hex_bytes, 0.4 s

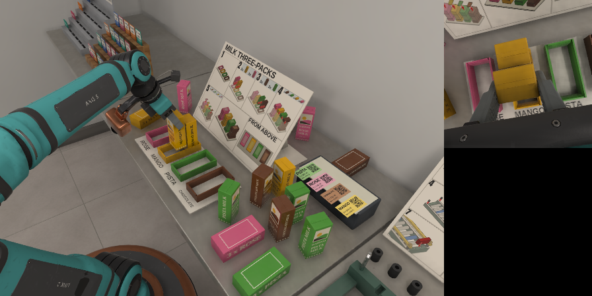R -144 557 793, 39 88 26, 56 0 -83, 48. Base. Camera 694, 0 64 77, 100 0 0

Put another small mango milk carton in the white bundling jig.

7E37FB87D800800800990800800800
